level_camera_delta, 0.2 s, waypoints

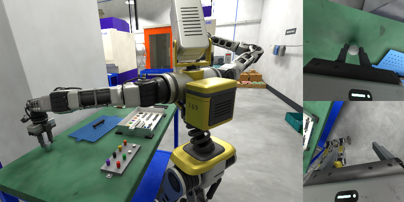R 352 156 1071, 0 100 0, 87 0 50, 110. L -565 433 697, 0 100 0, 33 0 94, 33. Base. Camera 478, -2 32 95, 100 5 0

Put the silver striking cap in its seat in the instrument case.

R501500500 L509458508501500500467 B500500500
